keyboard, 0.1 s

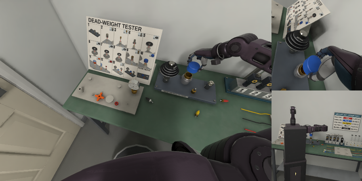R 295 417 409, 0 100 0, -49 0 87, 48, tips 13 8 104, 20 70 105, 6 68 105, -8 35 47, -18 35 43. Base. Head -12 58. Camera 569, 0 85 53, 100 0 0

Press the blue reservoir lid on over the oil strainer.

> f9 x15
